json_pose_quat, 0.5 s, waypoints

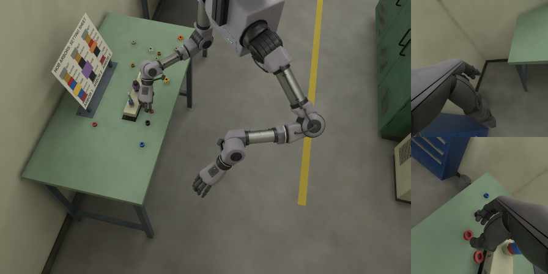R 387 -192 60, 0 0 -100, 63 78 0, 40, tips 14 19 124, 23 74 126, 5 74 125, -11 40 66, -27 37 59. L 408 432 305, 0 0 -100, -100 0 0, 96, tips 15 12 123, 26 -105 124, 5 -106 125, -16 -106 122, -40 -102 103. Base. Camera 750 895 1677, -28 -41 -87, -85 52 3
{"right": {"position": [0.387, -0.192, 0.060], "rotation": [0.001, -0.335, -0.942, 0.000], "gripper": 0.040, "thumb": [0.014, 0.019, 0.124], "index": [0.023, 0.074, 0.126], "middle": [0.005, 0.074, 0.125], "ring": [-0.011, 0.040, 0.066], "little": [-0.027, 0.037, 0.059]}, "left": {"position": [0.408, 0.432, 0.305], "rotation": [0.001, -0.707, 0.707, 0.000], "gripper": 0.096, "thumb": [0.015, 0.012, 0.123], "index": [0.026, -0.105, 0.124], "middle": [0.005, -0.106, 0.125], "ring": [-0.016, -0.106, 0.122], "little": [-0.040, -0.102, 0.103]}, "base": [0.000, 0.000, 0.000]}

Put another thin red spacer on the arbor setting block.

{"right": {"position": [0.387, -0.193, 0.044], "rotation": [0.001, -0.336, -0.942, 0.000], "gripper": 0.036, "thumb": [0.015, 0.023, 0.124], "index": [0.022, 0.070, 0.126], "middle": [0.005, 0.071, 0.125], "ring": [-0.012, 0.040, 0.065]}, "left": {"rotation": [0.000, -0.707, 0.707, 0.000]}}
